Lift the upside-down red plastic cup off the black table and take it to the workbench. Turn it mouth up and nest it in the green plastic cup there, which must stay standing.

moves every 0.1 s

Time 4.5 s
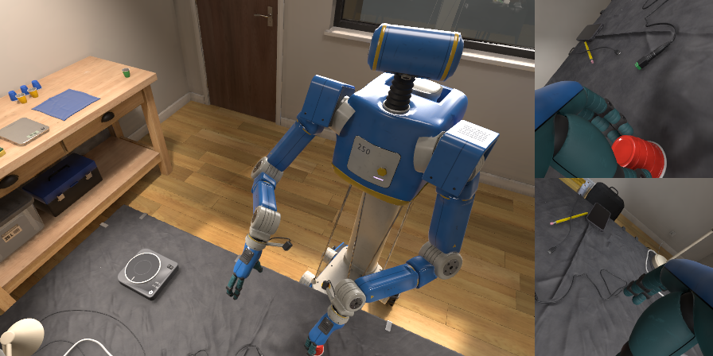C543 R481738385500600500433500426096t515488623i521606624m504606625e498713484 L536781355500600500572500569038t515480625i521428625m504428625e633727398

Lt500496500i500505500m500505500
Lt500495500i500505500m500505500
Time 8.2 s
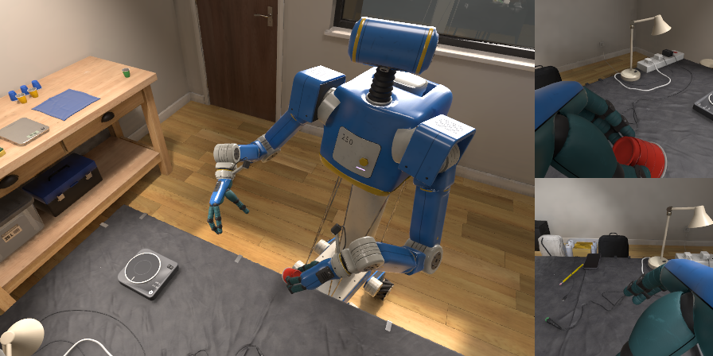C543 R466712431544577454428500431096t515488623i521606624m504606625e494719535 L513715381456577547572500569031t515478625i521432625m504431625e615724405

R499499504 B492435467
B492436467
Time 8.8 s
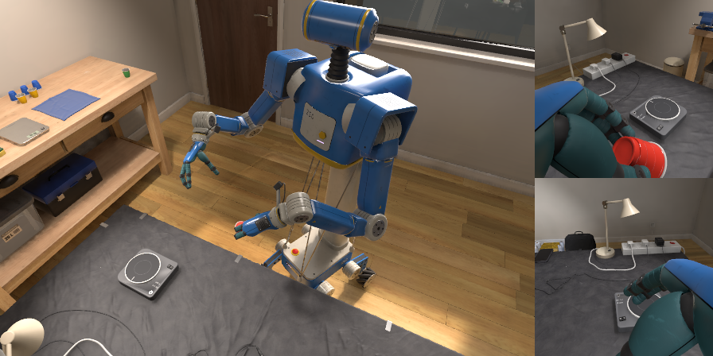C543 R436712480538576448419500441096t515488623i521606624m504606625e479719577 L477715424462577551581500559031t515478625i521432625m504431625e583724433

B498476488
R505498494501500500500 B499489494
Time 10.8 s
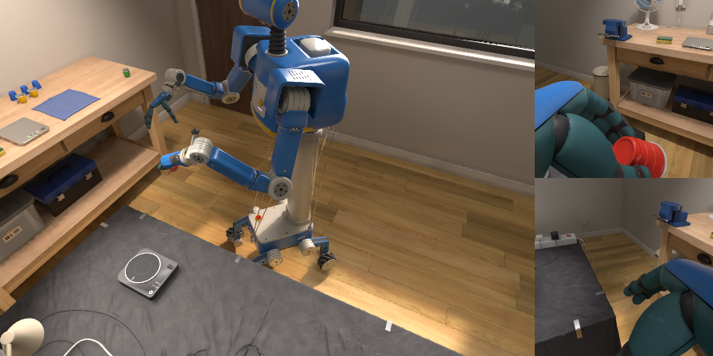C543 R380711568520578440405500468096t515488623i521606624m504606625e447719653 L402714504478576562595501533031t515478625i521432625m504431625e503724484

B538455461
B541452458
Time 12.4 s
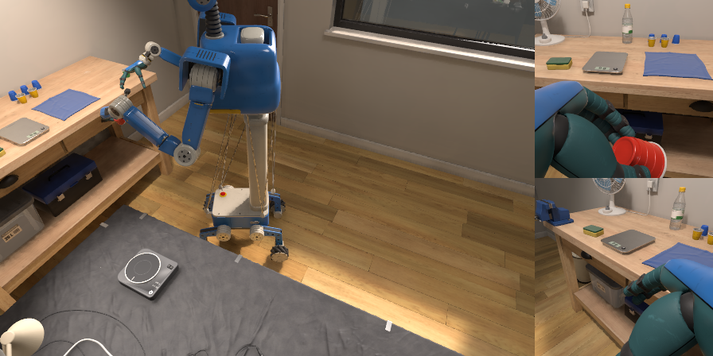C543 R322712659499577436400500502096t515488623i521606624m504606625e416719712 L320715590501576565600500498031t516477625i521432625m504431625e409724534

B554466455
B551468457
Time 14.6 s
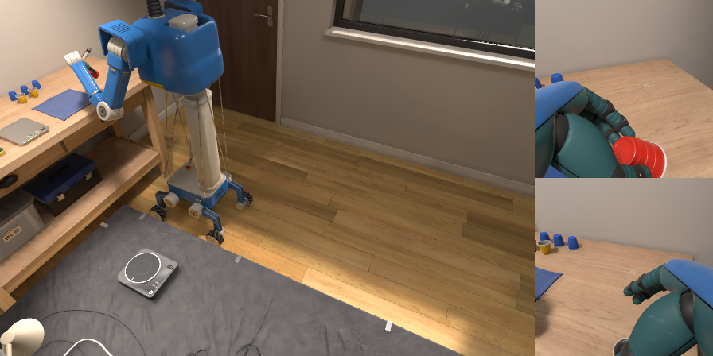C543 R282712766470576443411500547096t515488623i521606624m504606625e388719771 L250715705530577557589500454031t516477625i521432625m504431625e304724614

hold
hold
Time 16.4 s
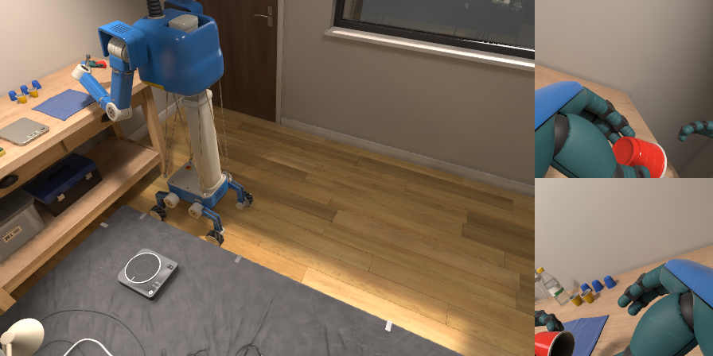C543 R268712757456529415411500546063t515508624i521586626m504587625e382727753 L253713726545528585588500453031t515477625i521432625m504431625e312728622

R490503486483500509500t500505500i500498500m500499500e498505486 L505501524517499491500e502501509
R491502486485500508500t500502500m500499500e500503493 L504500521516500492500e501501510
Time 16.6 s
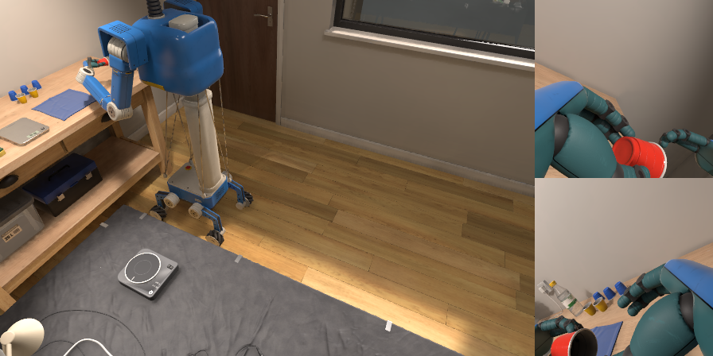C543 R265713754454516412411500546061t515510624i521585626m504586625e381728750 L254713731546515587588500453031t515477625i521432625m504431625e312728623

R490501483487500506500t500504500i500497500m500497500e500502495 L503500513513500494500e500500506
R489500479490501505500t500498500i500500499m500499500e499501497 L502500506509500495500t501494499e500500502
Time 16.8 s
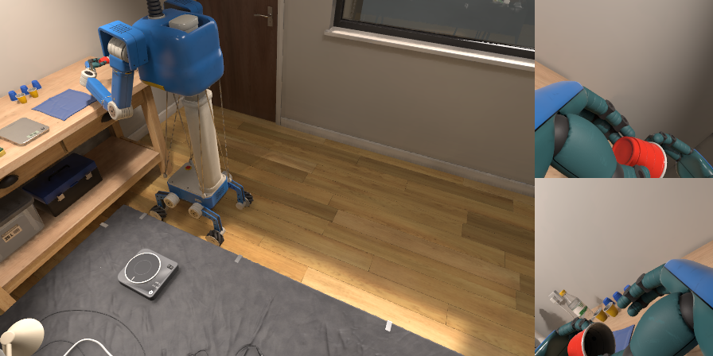C543 R263713752454506411411500546058t515511624i521584626m504585625e381729749 L254713735547505588588500453031t515477625i521432625m504431625e312728624

R489499477i500501500e499500500 L501500500505500497500e501500500
R491499479e498500500
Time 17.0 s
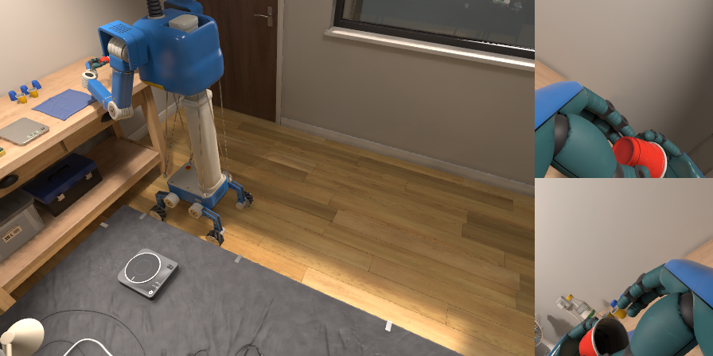C543 R261713747453500412412500547059t515511625i521584625m504584625e381729749 L255713735547501588588500453031t515477625i521432625m504431625e312729624

R495498487
hold
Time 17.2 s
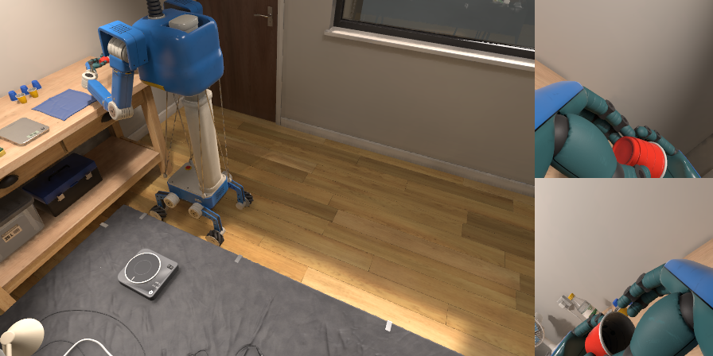C543 R259713744453500412412500547060t515510624i521585626m504585625e381729749 L254713735547500588588500453031t516477625i521432625m504431625e312729624

hold
hold
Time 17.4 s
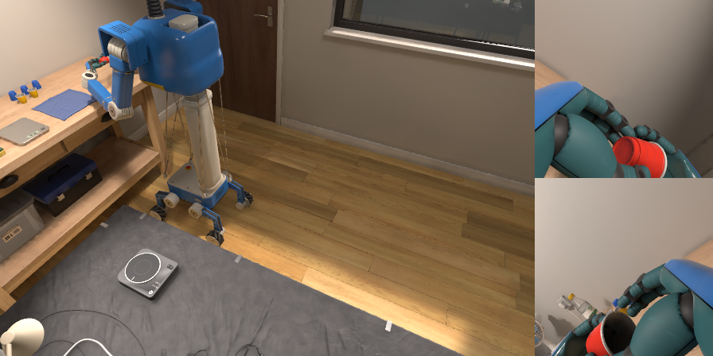C543 R259713744453500412412500547060t515509624i521585626m504585625e381729749 L254713735547500588588500453031t516477625i521432625m504431625e312729624

Rt500505500i500496500m500495500
hold
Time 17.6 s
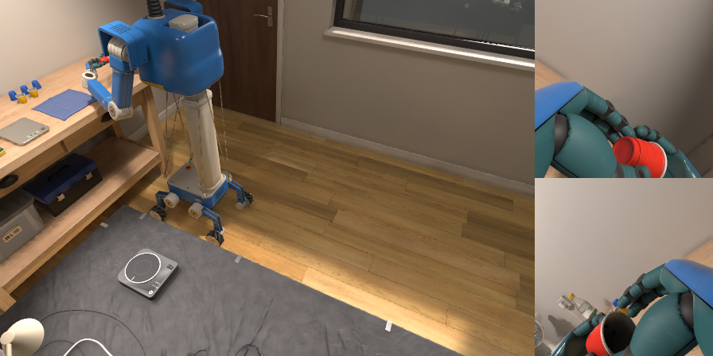C543 R259713744453500412412500547056t515511625i521583626m504582625e381729749 L254713735547500588588500453031t516477625i521432625m504431625e312729624

Ri500496500m500495500
Rt500504500i500495500m500495500
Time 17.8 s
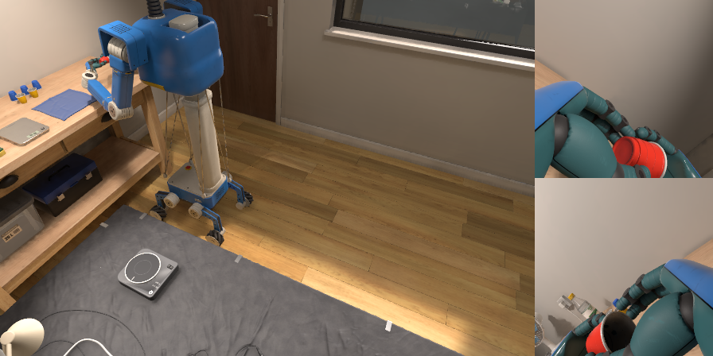C543 R259713744453500412412500547051t515514625i521581626m504579625e381729749 L254713735547500588588500453031t516477625i521432625m504431625e312729624

Rt500504500i500495500m500495500
Rt500504500i500495500m500495500
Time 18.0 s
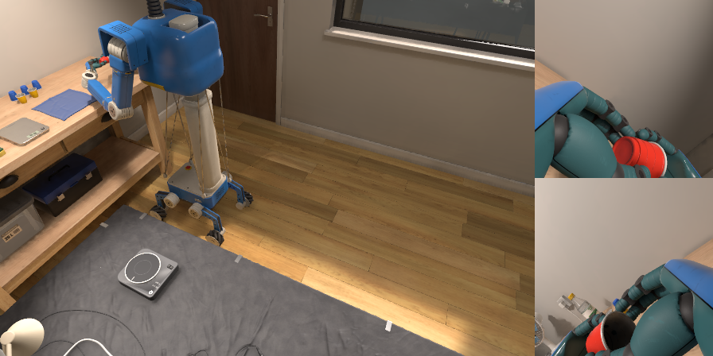C543 R259713744453500412412500547045t515516625i521577626m504576625e381729749 L254713735547500588588500453031t516477625i521432625m504431625e312729624

Rt500504500i500494500m500495500
Rt500499500i500494500m500495500
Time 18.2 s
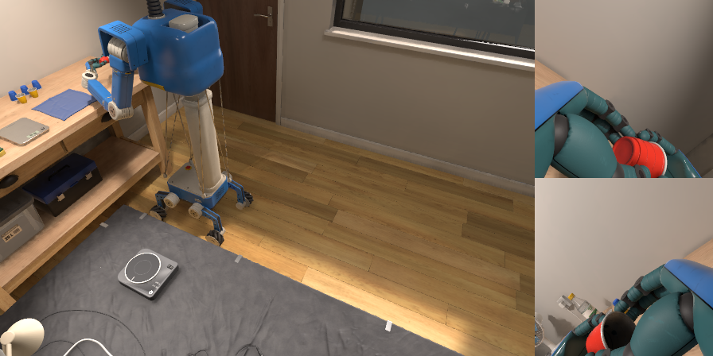C543 R259713744453500412412500547042t515517625i521574626m504574626e381729749 L254713735547500588588500453031t516477625i521432625m504431625e312729624

Ri500494500m500500499
Ri500494500
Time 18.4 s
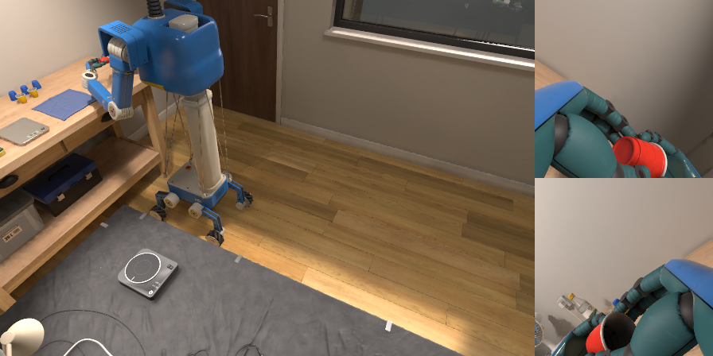C543 R259713744453500412412500547042t515515625i521571626m504574625e381729749 L255713735547500588588500453031t516477625i521432625m504431625e312729624

Rt500504499i500498499m500498499
Rt500507499i500498499
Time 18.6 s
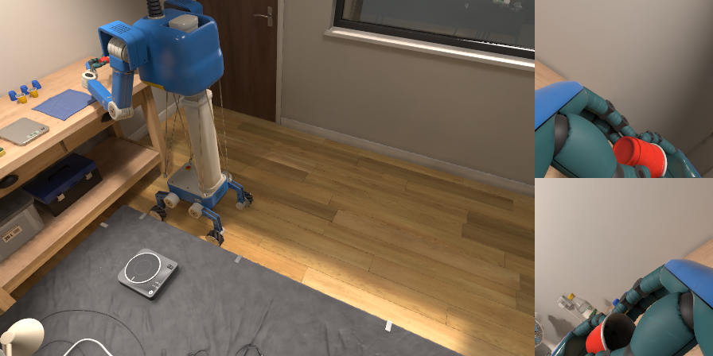C543 R259713744453500412412500547041t515516624i521570626m504574625e381729749 L255713735547500588588500453031t516477625i521432625m504431625e312729624

Ri500499499
Rt500505500
Rt500504500i500498500
Rm500497500
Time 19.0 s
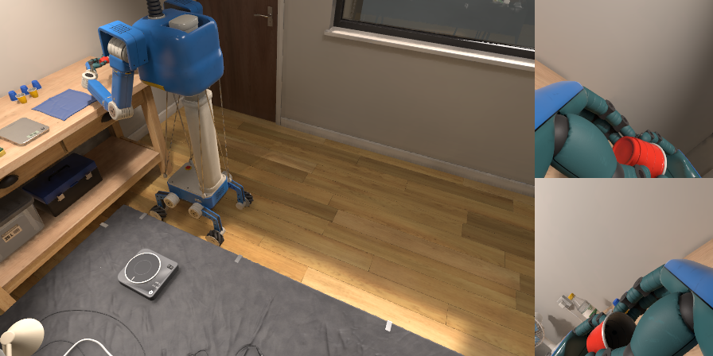C543 R259713744453500412412500547040t515517624i521570626m504573625e381729749 L254713735547500588588500453031t516477625i521432625m504431625e312729624

hold
Lt500495499i500502500
Lt500498500i500501500m500501500e497499497
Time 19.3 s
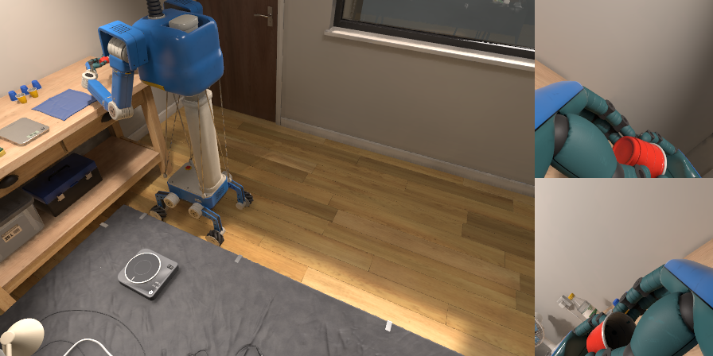C543 R259713744453500412412500547039t515517624i521570626m504573626e381729749 L255713735547500588588500453031t516477625i521432625m504431625e312729624

Lt500501500i500499500m500499500
Lt500504500i500497500m500497500e495498495
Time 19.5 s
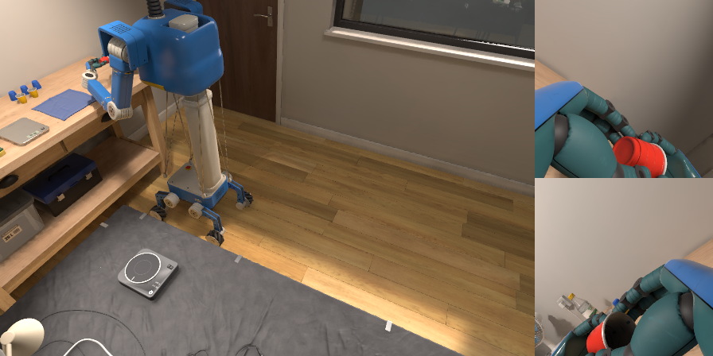C543 R259713744453500412412500547039t515517624i521570626m504573626e381729749 L254713735547500588588500453033t516478625i521431625m504430626e312728624

Lt500505500i500495500m500495500
Lt500516500i500484500m500483500
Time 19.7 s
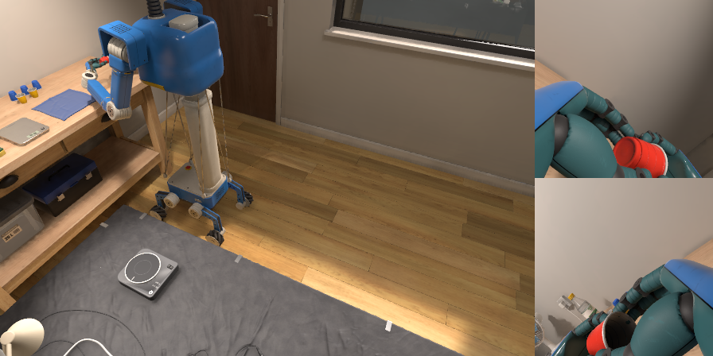C543 R259713744453500412412500547039t515517624i521570626m504573626e381729749 L254713735547500588588500453039t515481625i521427625m504427626e311728623

Lt500516500i500482500m500482500
hold
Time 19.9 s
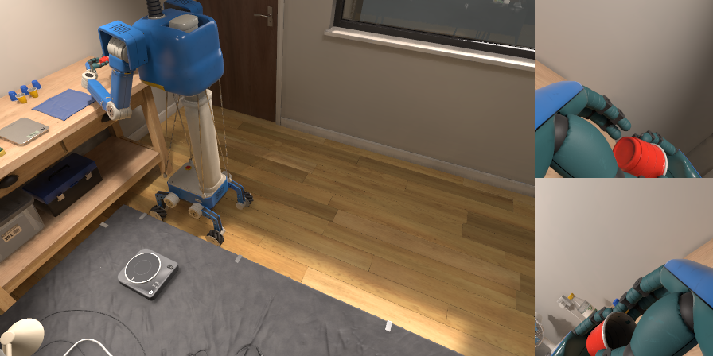C543 R259713744453500412412500547039t515517624i521570626m504573626e381729749 L254713735547500588588500453064t515493625i521414626m504414626e311728623

hold
Lt500501500
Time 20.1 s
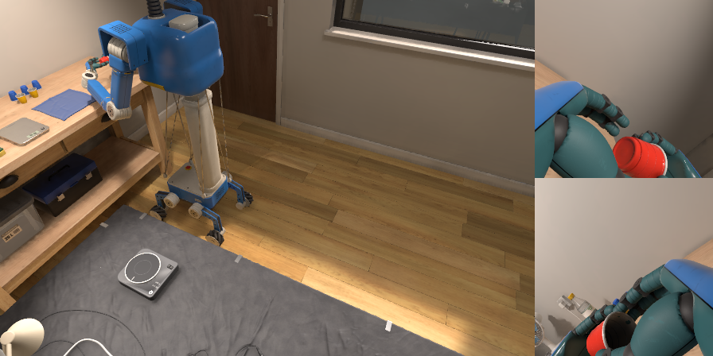C543 R259713744453500412412500547039t515517624i521570626m504573626e381729749 L254713735547500588588500453070t515496625i521411625m504411626e311728623

hold
L501498499
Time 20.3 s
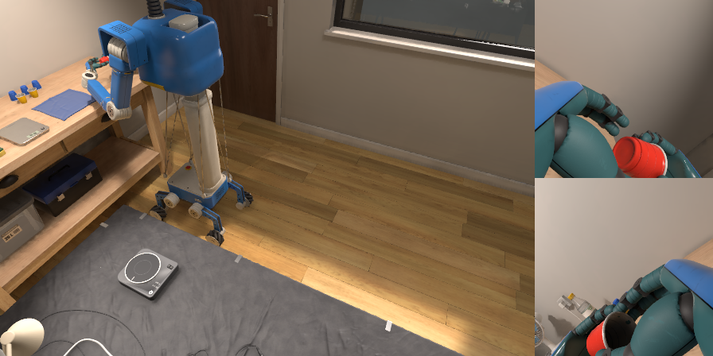C543 R259713744453500412412500547039t515517624i521570626m504573626e381729749 L254713735547500588588500453070t515496625i521411625m504410626e311728623

R500498499501500500500 L500498497
R500497499506499497500 L496498489
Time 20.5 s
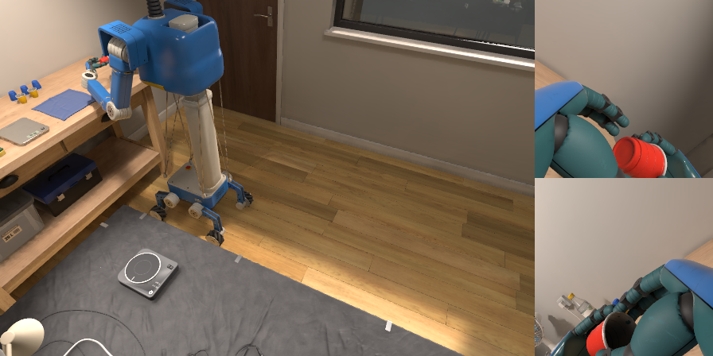C543 R259713744453501412412500547039t515517624i521570626m504573626e381729749 L254713734547500588588500453070t515496625i521411625m504410626e311728623

R501496499513499494500 L491499480
R502496501518499491500 L488499474
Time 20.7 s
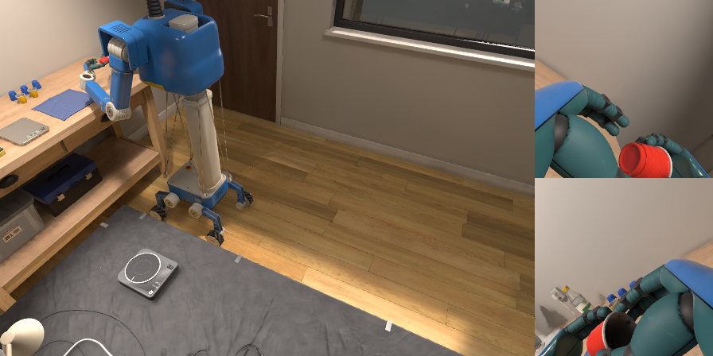C543 R259713744454512412411500546039t515517624i521570626m504573626e381728752 L252713730547500588588500453070t515496625i521411625m504410626e311728621

R502497503519500491500 L488498472
R504498507520500491500 L489497471
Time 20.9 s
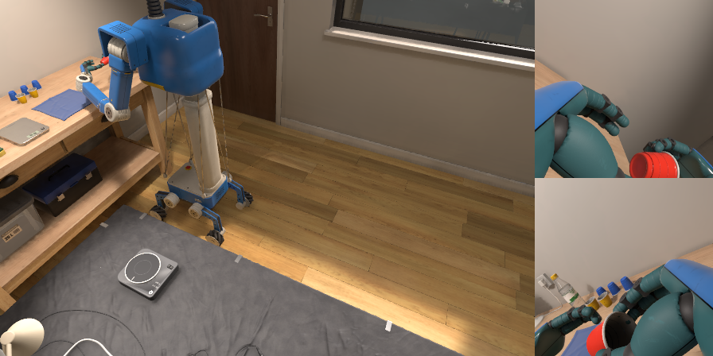C543 R260713745455526414411499546039t515517624i521570626m504573626e381726758 L250713725547500588588500453070t515495625i521411625m504410626e311727618

R505500510520499491500 L490497470499501501500
R506501513520499490500 L492497470496502503500
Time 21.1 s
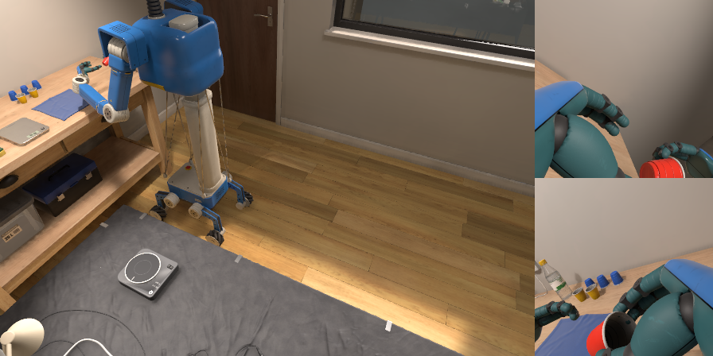C543 R261714747458540419411499545039t515517624i521570626m504573626e381723763 L248713719547501588588500453070t515495625i521411625m504410626e310727615

R506502513519499490500 L493496470494503504500
R506502513519499491500 L494495470493503505500
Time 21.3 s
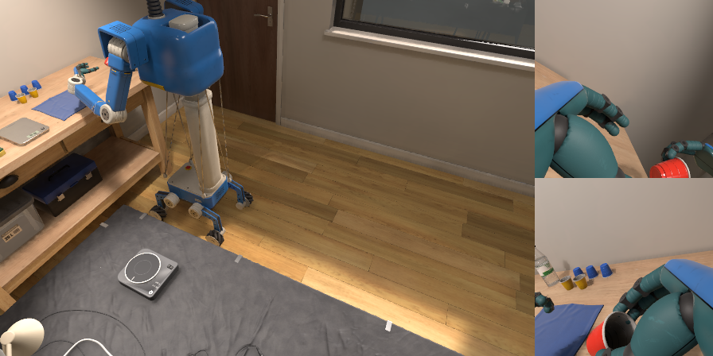C543 R262715750461553424411499545039t515517624i521570626m504573626e381720768 L246713714549507587587500451070t515495625i521411625m504410626e309726611

R506502512519499491500 L495495470492503505500
R506501512520499491500 L497495470492504505500
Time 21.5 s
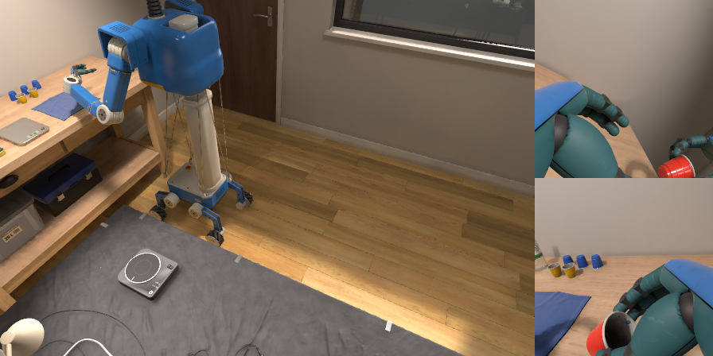C543 R263716753465564431410499544039t515517624i521570626m504573626e380718772 L245712708550513586586501449070t515495625i521411625m504410626e307724606

R506502512519500491500 L498495470492504505500
R506503512519500491500 L498494470493504505500
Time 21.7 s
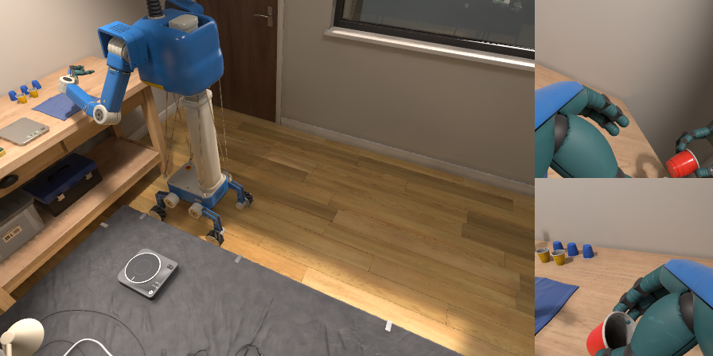C543 R264717756469574440410499544039t515517624i521570626m504573626e379715775 L245712702552519583585501447070t515495625i521411625m504410626e305721601

R506503512519499490500 L498494470493504505500
R506502512520499490500 L498495473492504505500
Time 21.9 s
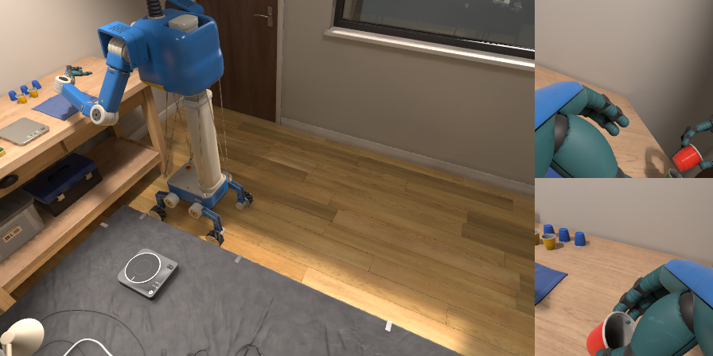C543 R265719759475583450410499543039t515517624i521570626m504573626e377712778 L244711696553525581583501445070t515495625i521411625m504410626e304719597

R505502512520499491500 L499495478492504505500
R506503512520499491500 L500496487492503505500
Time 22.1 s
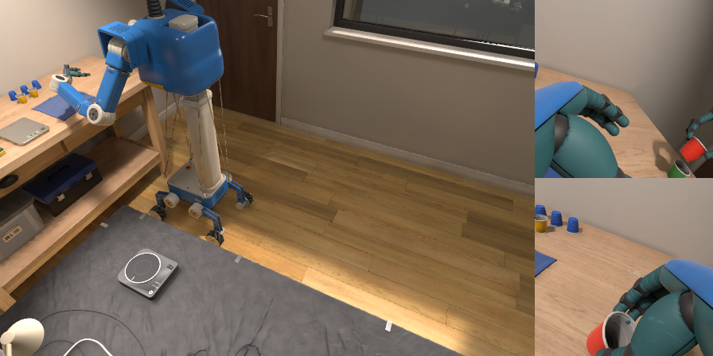C543 R266720761481590462410499543039t515517624i521570626m504573626e375709781 L244711692554531578582501443070t515495625i521411625m504410626e303717593

R506504511519499491500 L500496495493503505500
R506504512519500490500 L500497500493504505500
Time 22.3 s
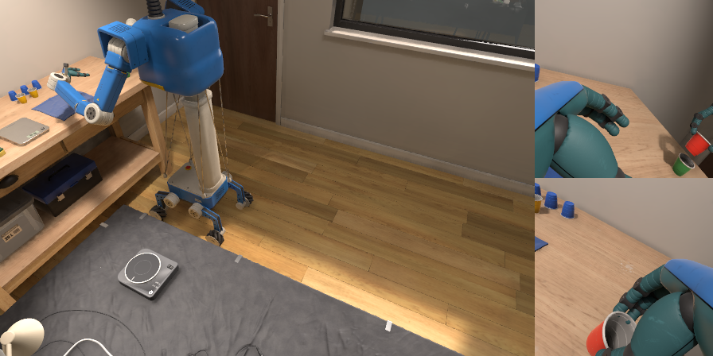C543 R268721764487595473409499542039t515517624i521570626m504573626e374706784 L244710692555536576581501441070t515495625i521411625m504410626e301715592

R505504511519500490500 L501497501493504504500
R505504512519499491500 L501498500495502503500
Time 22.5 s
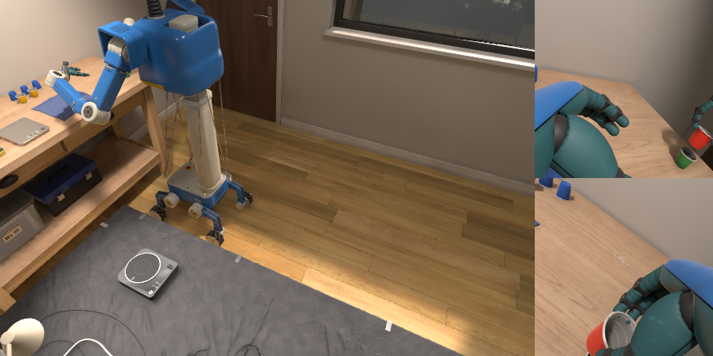C543 R269722767493599486409500542039t515517624i521570626m504573626e371704785 L244711692556541572579500439070t515495625i521411625m504410626e299713591

R505504511518499491500
R504502507512499494500
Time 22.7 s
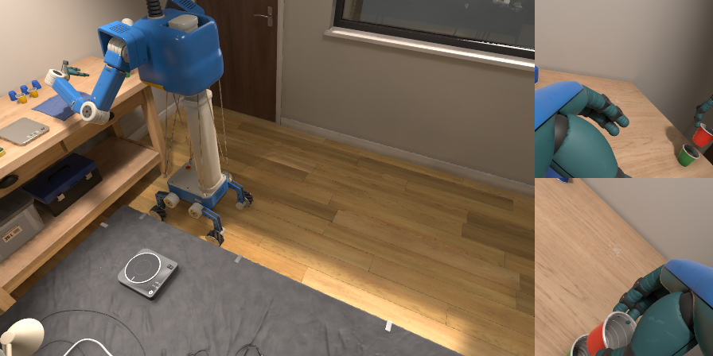C543 R270723770499600497409500542039t515517624i521570626m504573626e369701787 L244711692555542572579500439070t515495625i521411625m504410626e298712591

hold
R502499501501500500500
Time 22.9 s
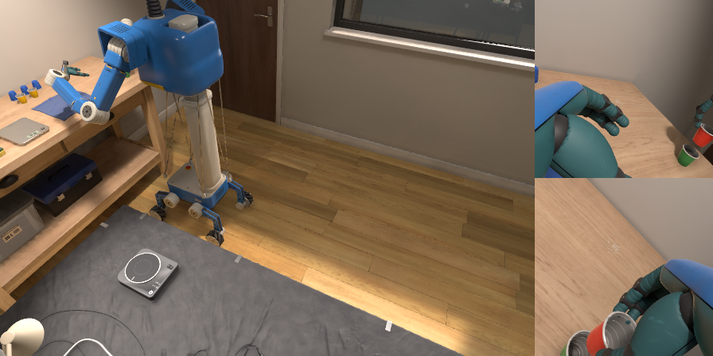C543 R270723770500600499409500541039t515517624i521570626m504573626e368700787 L244710692555542572579500439070t515495625i521411625m504410626e298712591

hold
hold
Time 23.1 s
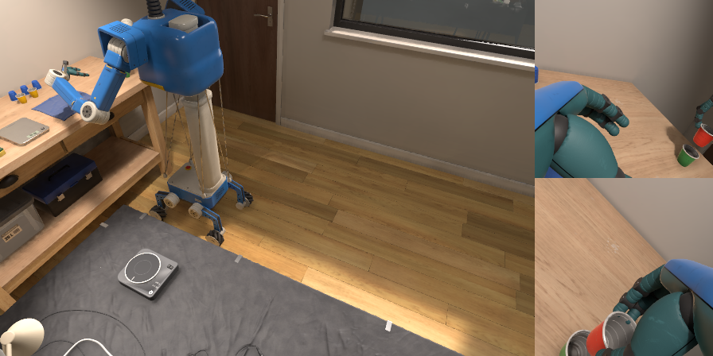C543 R270723770500600500409500541039t515517624i521570626m504573626e368700787 L244710692555542572579500439070t515495625i521411625m504410626e298712591

hold
L501499500
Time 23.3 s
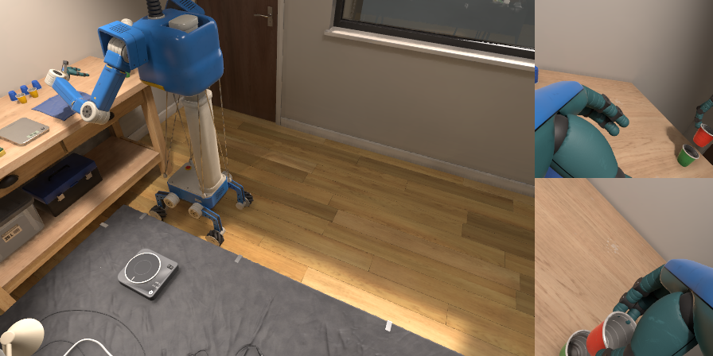C543 R270723770500600500409500541039t515517624i521570626m504573626e368700787 L244710692555542572579500439070t515495625i521411625m504410626e298712591

L502499501
hold
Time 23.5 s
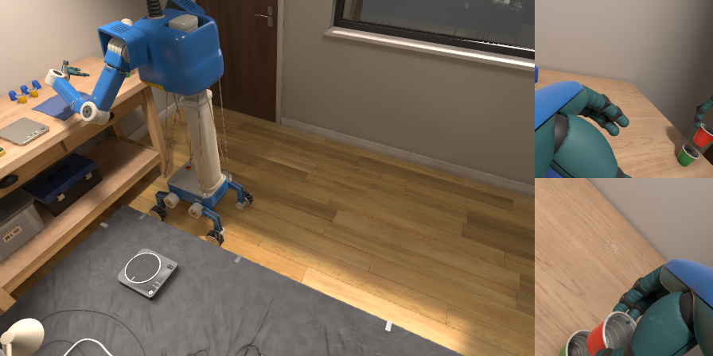C543 R270723770500600500409500541039t515517624i521570626m504573626e368700787 L244711692555542572579500439070t515495625i521411625m504410626e298712591

L502498501
hold
hold
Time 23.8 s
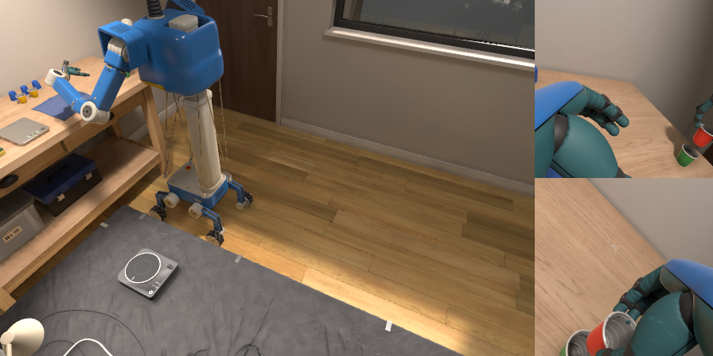C543 R270723770500600499409500541039t515517624i521570626m504573626e368700787 L244710692555542572579500439070t515495625i521411625m504410626e298713591

R500508498501500499500
R498516497502500498500
